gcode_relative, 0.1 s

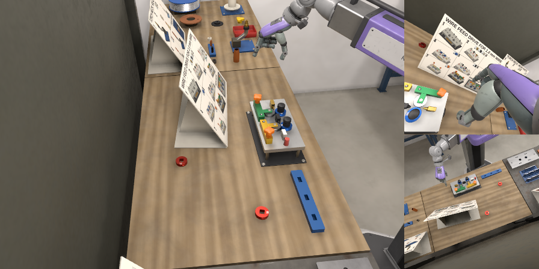R 407 -517 262, 0 0 -100, 89 -46 0, 50, tips 15 1 122, 15 95 121, 6 36 87, -9 32 78, -18 32 71. Base. Camera 822 462 834, -12 -74 -67, -98 21 -5

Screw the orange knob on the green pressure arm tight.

G91 G1 X-1.0 Y-1.1 Z2.6 A0.0 B0.0 C0.0 S49.5
